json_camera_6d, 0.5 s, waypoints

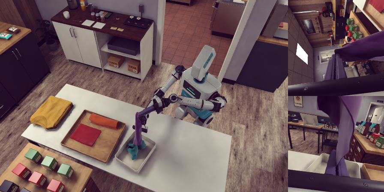R -75 392 1650, -31 85 -43, -95 -25 20, 4. L -30 127 1368, -90 42 -11, 17 57 80, 2. Base. Camera 1721, -1 -64 -77
{"right": {"position": [-0.075, 0.392, 1.650], "rotation": [-0.067, -0.473, -0.879, -0.947, -0.247, 0.205], "gripper": 0.004}, "left": {"position": [-0.030, 0.127, 1.368], "rotation": [-0.398, -0.706, 0.586, 0.166, 0.573, 0.803], "gripper": 0.002}, "base": [0.000, 0.000, 0.000]}

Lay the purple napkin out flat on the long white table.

{"right": {"position": [-0.074, 0.402, 1.662], "rotation": [-0.068, -0.472, -0.879, -0.947, -0.246, 0.206], "gripper": 0.007}, "left": {"position": [-0.030, 0.126, 1.368], "rotation": [-0.398, -0.706, 0.586, 0.164, 0.573, 0.803], "gripper": 0.001}, "base": [0.000, 0.000, 0.000]}
